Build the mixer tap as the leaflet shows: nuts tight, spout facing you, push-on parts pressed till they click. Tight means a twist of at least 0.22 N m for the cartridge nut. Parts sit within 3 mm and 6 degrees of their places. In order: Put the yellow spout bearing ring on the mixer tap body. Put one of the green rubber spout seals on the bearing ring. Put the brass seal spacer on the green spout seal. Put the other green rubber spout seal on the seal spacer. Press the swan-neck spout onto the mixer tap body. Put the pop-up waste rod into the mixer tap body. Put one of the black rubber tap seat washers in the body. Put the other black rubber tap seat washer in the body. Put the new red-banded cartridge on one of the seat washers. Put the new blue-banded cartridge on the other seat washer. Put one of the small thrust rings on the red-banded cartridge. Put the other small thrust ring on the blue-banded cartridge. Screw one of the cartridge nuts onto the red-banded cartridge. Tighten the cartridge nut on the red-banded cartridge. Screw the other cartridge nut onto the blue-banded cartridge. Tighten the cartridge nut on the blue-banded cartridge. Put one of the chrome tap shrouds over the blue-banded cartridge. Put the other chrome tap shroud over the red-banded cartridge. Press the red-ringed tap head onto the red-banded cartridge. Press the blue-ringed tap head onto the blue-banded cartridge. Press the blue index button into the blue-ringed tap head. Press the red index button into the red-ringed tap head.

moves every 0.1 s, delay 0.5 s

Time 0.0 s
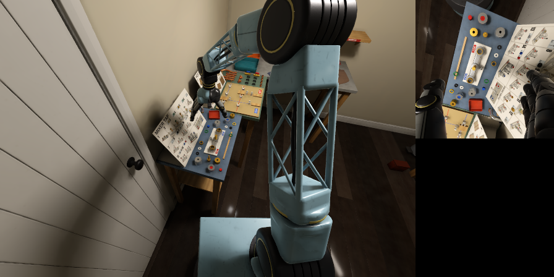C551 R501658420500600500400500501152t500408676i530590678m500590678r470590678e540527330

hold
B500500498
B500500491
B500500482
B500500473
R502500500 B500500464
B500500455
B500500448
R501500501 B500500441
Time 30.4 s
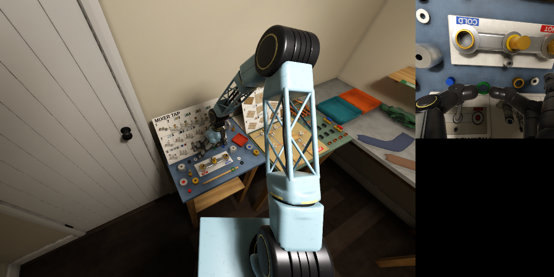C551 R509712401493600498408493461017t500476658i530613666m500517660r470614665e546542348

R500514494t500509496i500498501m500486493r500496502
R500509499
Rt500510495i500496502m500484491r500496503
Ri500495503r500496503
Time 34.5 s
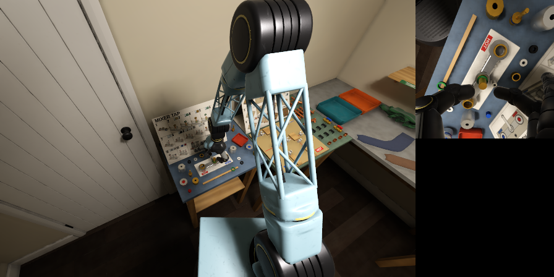C551 R507705382495600503429494570035t500469658i530619662m500528661r470619662e527532334

R485506511501550503500i500502498
R483511514501550503500e457514495
R481514517502550503500e451519495
R481518516502548502500e449523495
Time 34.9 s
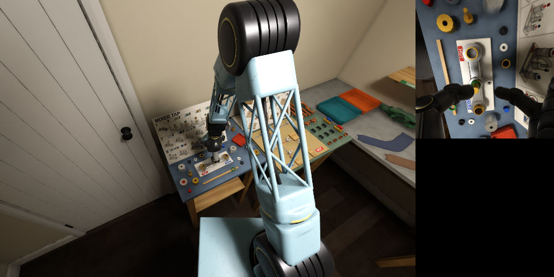C551 R503704386492600505484494598036t500469658i530623658m500528660r470620661e519532332

R483519516502544501500e451526494
R487521512502532500500e461526498
R491520507502520500500e475521502
R497513503502509500500e488512503
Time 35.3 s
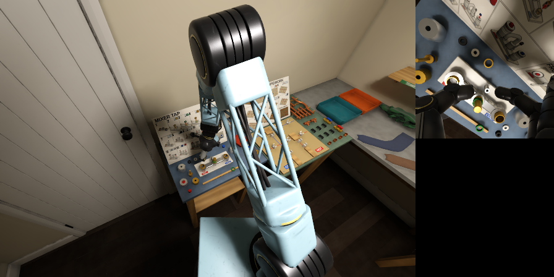C551 R496709391494599511555494583036t500469658i530623659m500528660r470622659e503538330

hold
hold
hold
R500507500500500500500
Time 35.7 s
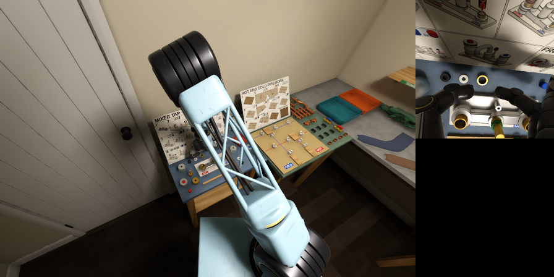C551 R491717396500599515588493547036t500469658i530623659m500528660r470622659e487548329

R500513501
R501515500r500503497
R500511499
R500506499
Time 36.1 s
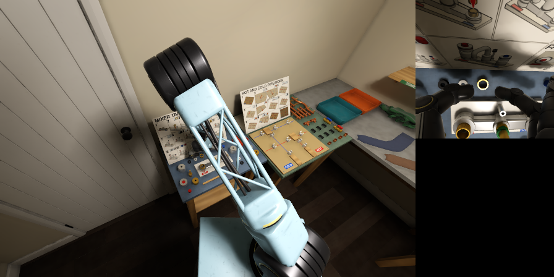C551 R490718397500599516589493545036t500469658i530623659m500528660r470622659e485549329

hold
hold
hold
Rt500504500i500502498m500496500r500503497
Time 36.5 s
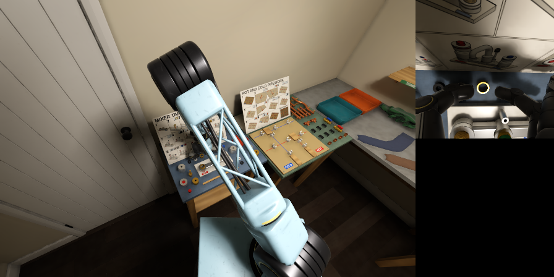C551 R490723397500599516589493545036t500469658i530623659m500528660r470622659e486552333

Rt500505500m500495500
R500500500t500505500m500495500
Rm500495500r500503497
Rt500503500m500495500
R500500500t500503500m500495500
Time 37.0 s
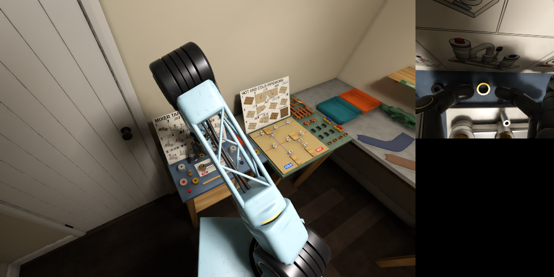C551 R491724397500599516589493545034t500470658i530623659m500527660r470622660e486552333

Rt500503500m500495500
Rt500504500m500495500
Rt500504500m500495500
Rt500501499m500496498
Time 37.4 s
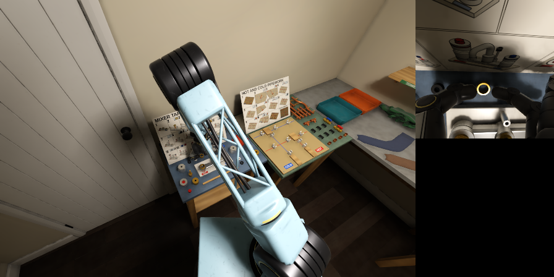C551 R490724397500599516589493545022t500475658i530622659m500520660r470621660e486552333

Rt500505496i500499500m500490493r500501499
R500500500t500509494i500495504m500484490r500497503
R501494500t500511494i500493506m500483490r500493505
R502486499t500512493i500494504m500482490r500492506
R507477496500501500500i500495503r500492506
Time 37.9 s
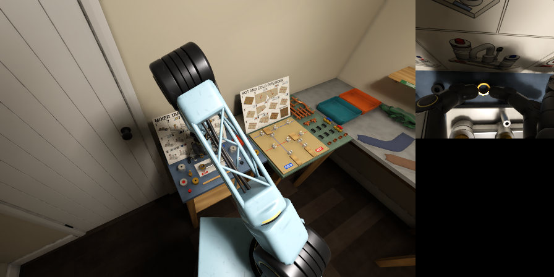C551 R490724397500599516589493545017t500477659i530622659m500517662r470621661e486552333

R514470491500503500500t500513493i500495503r500492505
R520462484500504500500i500492505r500495504
R526458479500505500500i500492505r500497502
R530463477500506500500i500493504r500496502
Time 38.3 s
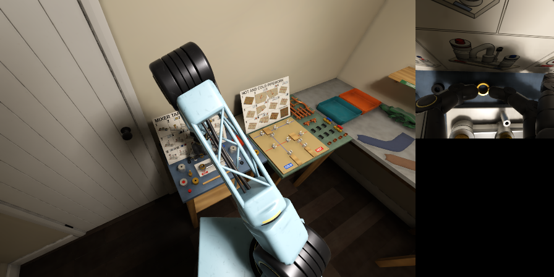C551 R491721397500599516589493545017t500476659i530613667m500516660r470614666e486551332

R531474477499506499500r500498501
R527491480499505499500i500497501r500498501
R520505484499504499500i500497501r500497501
R512513491i500497501
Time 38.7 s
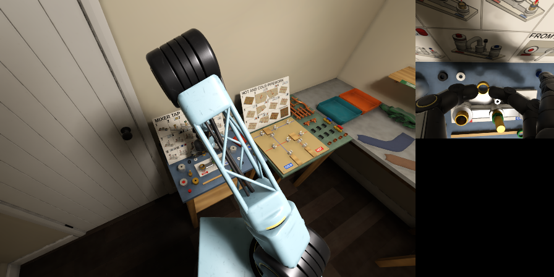C551 R497709392500599516591493541017t500476659i530606671m500517660r470607671e491538321

R504514497i500496502r500497502
R500509499i500496502r500495502
hold
Rr500498501
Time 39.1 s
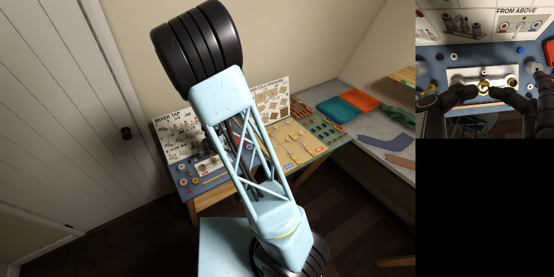C551 R509701383502599516594493534017t500476659i530599674m500517660r470603673e498531317

Rr500498501
R500500500500500501500
R501502500500500503500e515498509
R502503500499499506500e528496516
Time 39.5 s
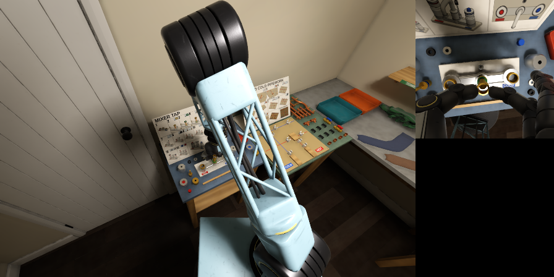C551 R510705382502599516594493533017t500476659i530595676m500517660r470598675e499533320

R502504501500500506500
R501504501500502503500
R500504499500512501500
R498504499500523500500
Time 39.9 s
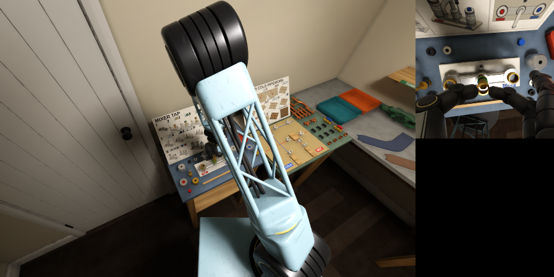C551 R510705382501599516594494533017t500476659i530595677m500517660r470595676e501533322

R499504499500531500500
R499504499500534500500
R499503500500526500500e463514486
hold
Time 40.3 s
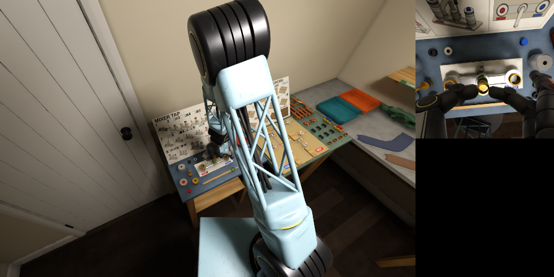C551 R510707382497599515596499527017t500476659i530595677m500517660r470595676e506533326

R500500500
hold
hold
R500505499500500500500
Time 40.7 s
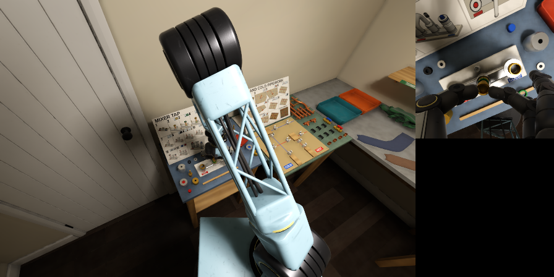C551 R510709381502599515599500488017t500477659i530595677m500517660r470595676e491538321

R500512499
R500512499
hold
hold
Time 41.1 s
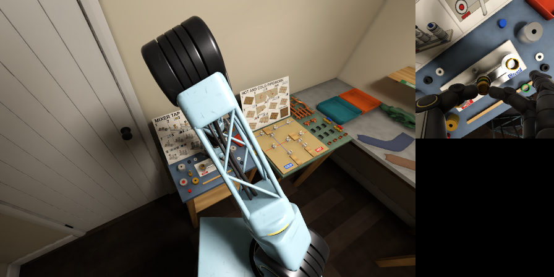C551 R510709381503599515599499483017t500477659i530595677m500517660r470595676e490538320

R499501499500500500500
Rt500508495m500488494
R499500499t500502499m500497499
Rt500499500m500501500
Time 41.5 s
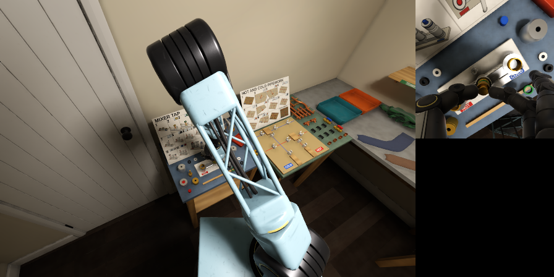C551 R510712381503599515598499483017t500477659i530595677m500517660r470595676e491540323

R500499500
R501498500t500498500m500501500
Rt500498500m500502500
R501496500t500496500i500514493m500505500r500513493
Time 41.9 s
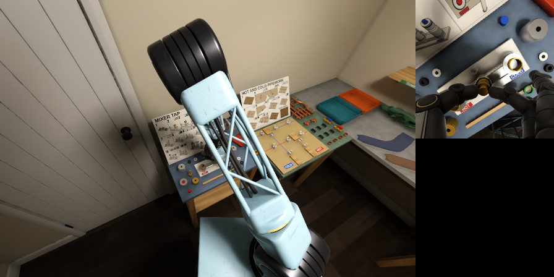C551 R510712381503599515598499482017t500477659i530595677m500517660r470595676e491540323

R501486499t500494500i500517491m500508500r500519490
R505478498500499500500t500493500i500516490m500509500r500522486
R515478494498496500500t500496499i500513491r500514490
R528487491495493500500i500512490r500510492e511491498
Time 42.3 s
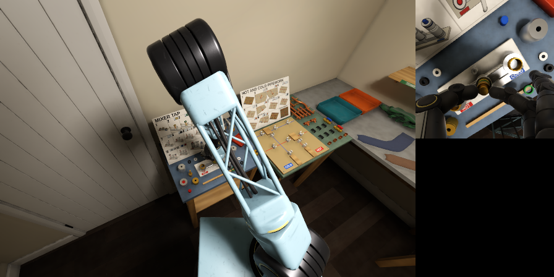C551 R510712381503599515598499483019t500476659i530595677m500518661r470595676e491539323

R541500488493490500500i500510492r500507494e518497513
R547511485493488499500i500507494
R546521485493488499500m500500499
R541527487493489499500
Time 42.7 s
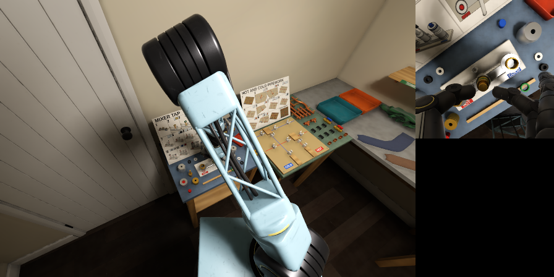C551 R512705381503599515599499484033t500470658i530612667m500526661r470615665e492535318

R528528491495493499500
R516523496497496500500
R507513499
hold
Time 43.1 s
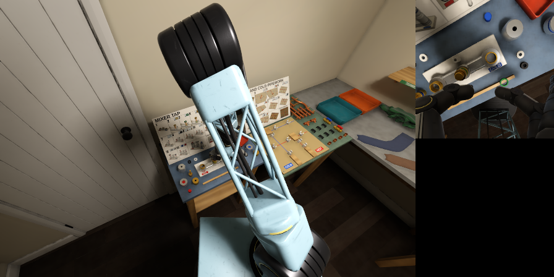C551 R528707375502600507600498499036t500469657i530624658m500528661r470624658e502535326

hold
hold
hold
R500507501
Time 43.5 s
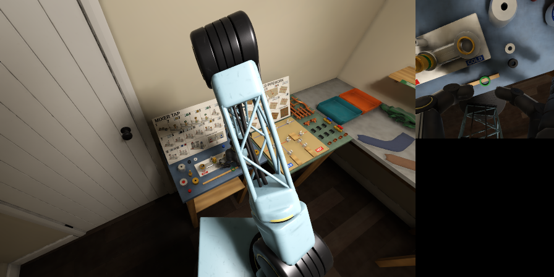C551 R539717372502600501600498509036t500469658i530624657m500528660r470624657e510541338

R499514501
R500516501
R500512500
hold
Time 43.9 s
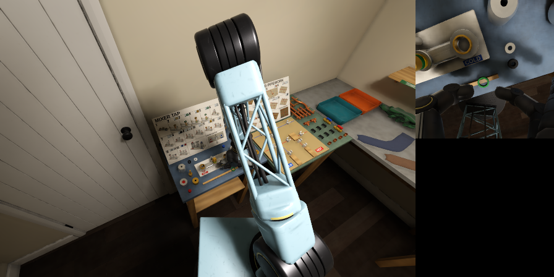C551 R539717372502600501600498509036t500469658i530624657m500528660r470624657e510541338

R500502499500500500500
hold
hold
Rt500502500m500499500
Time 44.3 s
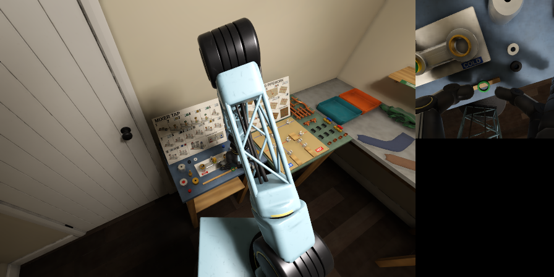C551 R539722372502600500600497509036t500469658i530624657m500528660r470624657e512545342

R500501500t500505500m500495500
hold
Rt500504500m500495500
Rt500503500m500495500
Rt500503500m500495500
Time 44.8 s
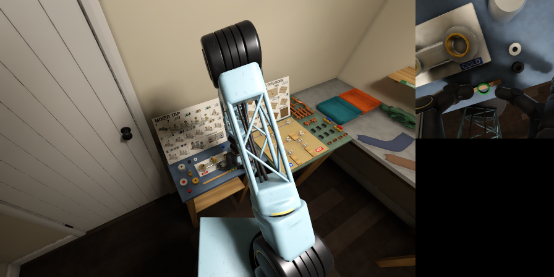C551 R539723372502600501600498509035t500470657i530624657m500528660r470624657e512545343

Rt500503500m500495500
Rt500504500m500495500
Rt500504500m500495500
Rt500499500m500499500
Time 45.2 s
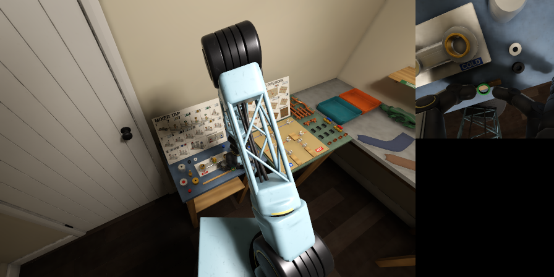C551 R539724372502600501600498509024t500474658i530624657m500521660r470624657e513545343

Rt500503498i500497502m500494497r500498502
R500499500t500507496i500494505m500488493r500493506
R499491500500499500500t500510494i500493506m500483490
R495481502500497500500i500492506r500492506
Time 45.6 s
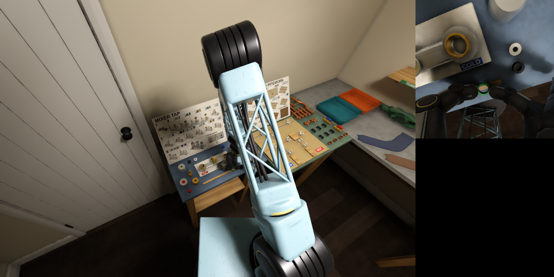C551 R539724372502600501600498509018t500476658i530624657m500518660r470624657e513545343

R485471505500492500500t500512494i500492506m500482491r500492506e473485471
R474465509500487500500i500492506r500492506
R464462512500482499500i500492505r500492505
R460463514500479499500i500492505r500492505
R457471515500478500500i500492505r500493504
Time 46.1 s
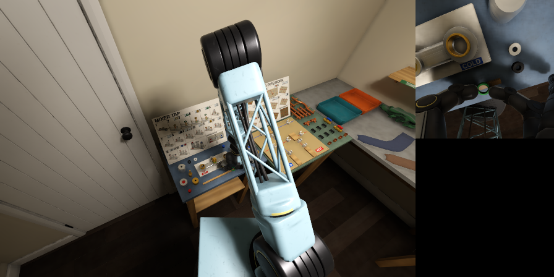C551 R538721372502600501599498510017t500476658i530618662m500517660r470618663e510543340

R457483515500478500500i500492505r500492504
R466498513500482500500
R478509508500488500500r500494503
R491515504i500499500r500494502
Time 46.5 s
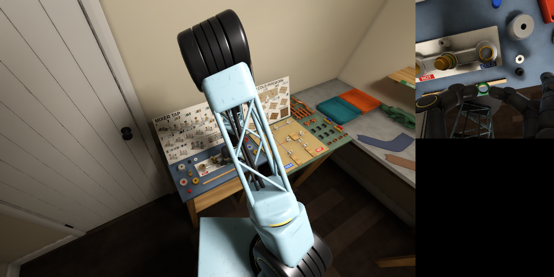C551 R527707376502600501595497530017t500476659i530608670m500517660r470608670e499535324

R498514503
R500508500500500501500i500499500r500498501
Ri500497501
R501500500
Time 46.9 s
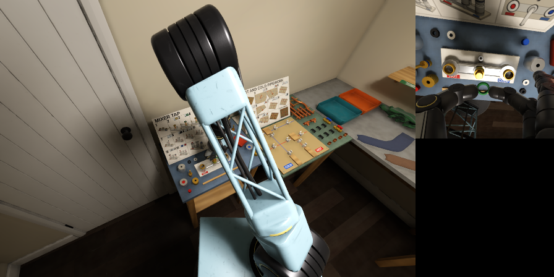C551 R512702381502600502583497555017t500476659i530600675m500517660r470600674e494536320

R500500500500500500500
R500501500
R501502499501500502500
R502505499502500504500
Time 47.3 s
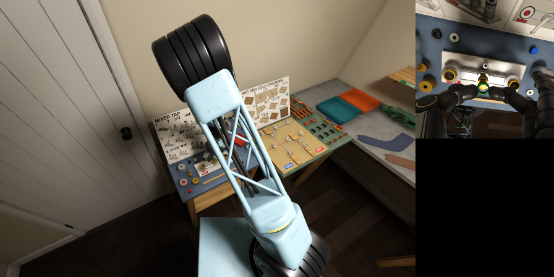C551 R510706382502600502582498557017t500476659i530597675m500517660r470595676e494538323

R502505500502498503500
R501504500501495501500
R499504499500485501500
R499506500500474500500e514500510
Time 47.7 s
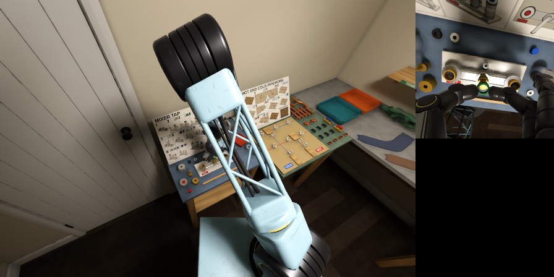C551 R510707382502600502582498557017t500476659i530596676m500517660r470595676e495538324

R500505501500467500500e516500511
R499505500500467500500e516500511
R500503501500479501500
hold
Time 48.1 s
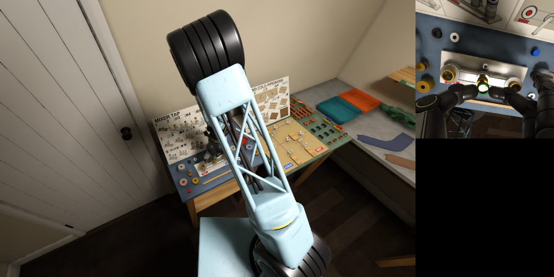C551 R510709382498600504579499562017t500476659i530596676m500517660r470595676e501537328

R500501500500499500500
hold
Rt500509495i500499500m500486492
Rt500503499m500495498
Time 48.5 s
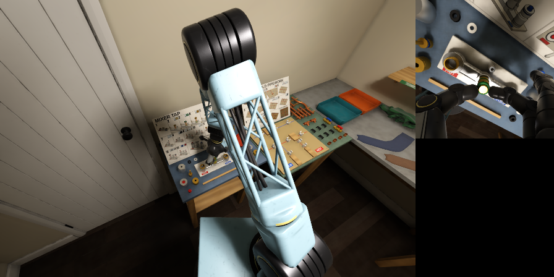C551 R510711382497600503544499590017t500477658i530596676m500517661r470595676e507537331

R501500500t500499500i500501500m500501500
Ri500501500
Rt500498500
Rm500502500
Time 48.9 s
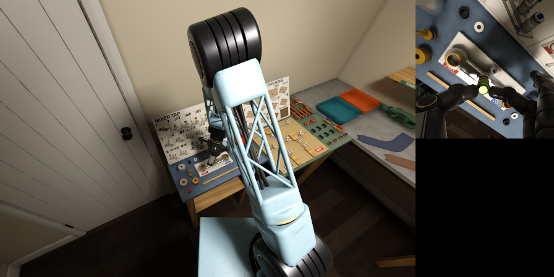C551 R510711382496600503542499591017t500477659i530596676m500517661r470595676e507537332

R500498500t500496500i500514492m500506500r500515492
R500491501500499500500t500494500i500517490m500509500r500520489
R501484503t500493500i500516490m500509499r500519488
R501481504500498500500t500496499i500514490r500515489
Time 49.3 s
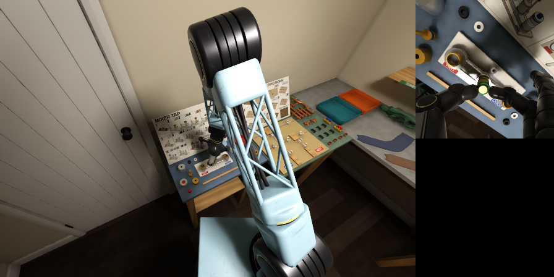C551 R510711382496600503542499591018t500476658i530596676m500517661r470595676e507537332

R500483504t500499500i500511492r500511491
R500495499500500500500i500509493
R499506494500502500500i500505496
R499508494
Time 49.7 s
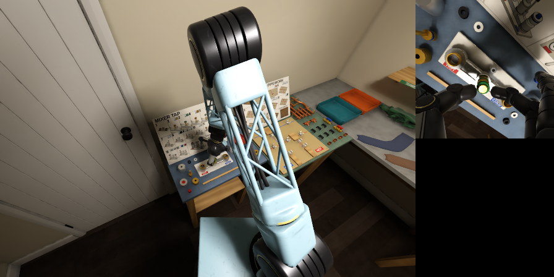C551 R510708383496600503541499591031t500470658i530611667m500525661r470613666e507535329

R499503498500501500500r500501499
R500500499i500501499
hold
Rm500501501
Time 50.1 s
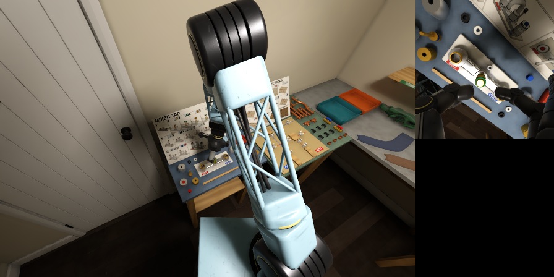C551 R510704383496600503541499591036t500469658i530622659m500528660r470623658e507533327

Rt500493507i500496504m500506506r500496504
Rt500474518i500485511m500526517r500485511
Rt500455519i500473518m500547518r500476517
Rt500449510i500476515m500551510r500476515
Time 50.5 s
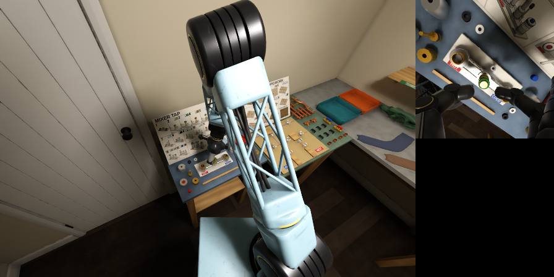C551 R510706382496600503542499591035t500469658i530624657m500528660r470624657e507533327

Rt500467502i500481510m500534501r500480510
Rt500484498i500489505
Rt500491497m500505498
Rt500494498m500502500r500498501
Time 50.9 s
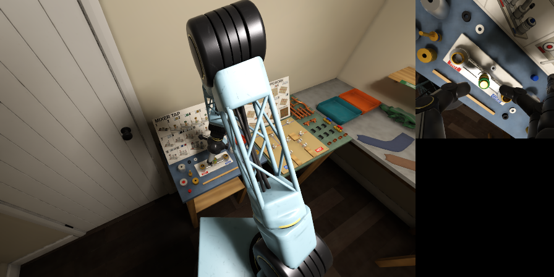C551 R510706382496600503542499591086t500446676i530610668m500555677r470611668e507533327

R501500501t500498499i500497501m500499500r500497501
R505496507501497500500t500505499i500494500m500494500r500494500
R510491515502493500500t500509500i500491500m500491500r500491500
R517487527503489500500t500510500i500491500m500491500r500490500
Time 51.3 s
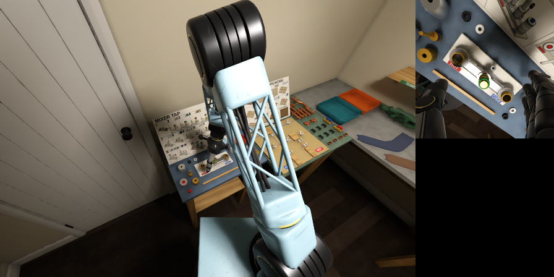C551 R510706382496600503542499591152t500412677i530591678m500589678r470591677e507533327

R522486536504485500500t500510500i500491500m500491500r500490500
R526486541505483501500t500508500i500490500m500490500r500490500
R528486542506482501500t500506499i500490499m500490499r500490499
R528486543506482502500t500506499i500490499m500490499r500490499
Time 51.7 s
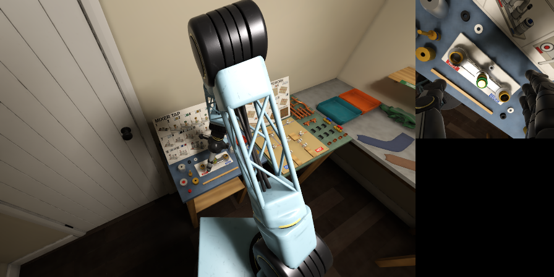C551 R512704385496600504538498593146t500414676i530584679m500584679r470584678e509533328

R527489543506482502500t500506500i500490500m500490500r500490500e536503515
R528492543506482503500t500507500i500490500m500490500r500490500e537506517
R527494542506482503500t500508500i500489500m500489500r500489500e540508518
R527493543505482503500t500509500i500489500m500489500r500488500
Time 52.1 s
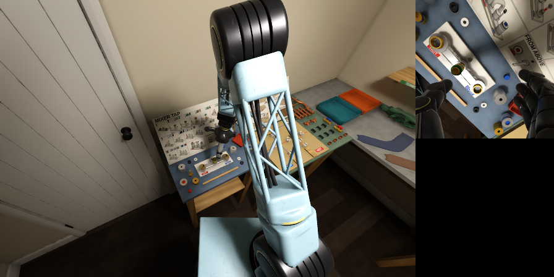C551 R522698401494599509515492599123t500425676i530571679m500571678r470571678e521532332

R526492544505482504500t500509500i500489500m500489500r500488500
R521494546505480504500t500510500i500489500m500489500r500489500
R515496548504478503500t500510500i500489500m500488500r500489500
R504502550503477502500t500510500i500488500m500488500r500489500
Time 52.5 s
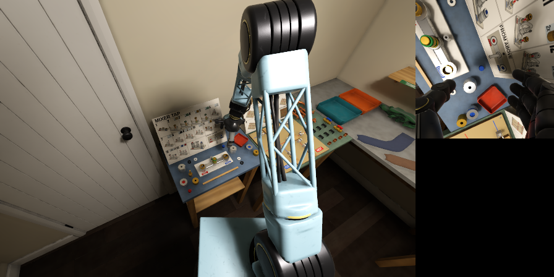C551 R533694419487598514489484598103t500432676i530558678m500558678r470558678e536534339

R495508550502477502500t500510500i500490500m500490500r500495500
R487515544501478502500t500510500i500495500m500495500r500495500
R483520536501480501500t500511500i500496500m500497500r500496500
R479524524501484500500t500511500i500498500
